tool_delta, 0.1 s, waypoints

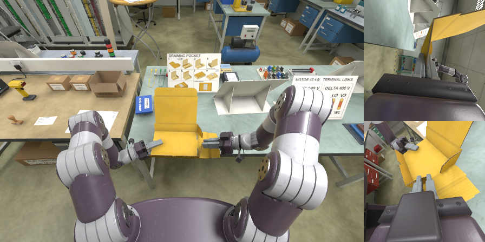R 112 610 372, -87 45 22, 34 21 92, 13. L -111 666 409, 90 0 43, 0 -100 0, 7. Base. Head 0 50. Camera 828, 0 77 64, 100 0 0

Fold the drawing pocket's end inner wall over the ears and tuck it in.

R501505494498505524503 L502500499500503500494 B500500500 E500500
